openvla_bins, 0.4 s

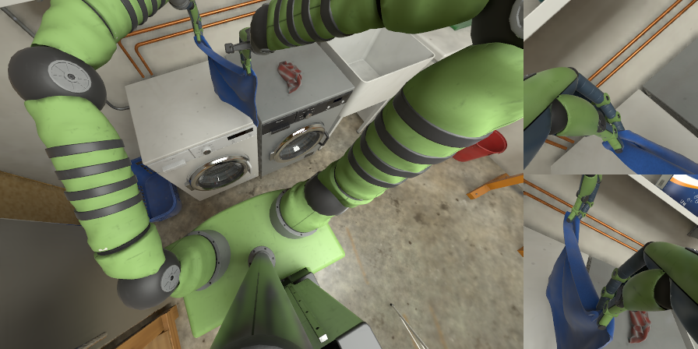R -48 -368 602, -9 16 98, -25 -96 14, 2, tips 14 29 146, 23 45 145, 6 46 144. L -239 -522 661, -4 28 96, 18 95 -27, 0, tips 14 -32 146, 24 -46 145, 7 -47 144. Camera 762, 0 -36 -93

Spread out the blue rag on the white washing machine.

132 116 133 139 122 121 0 128 128 128 128 128 128 128 128 128 150 97 141 142 117 111 0 128 128 128 128 128 128 128 128 128
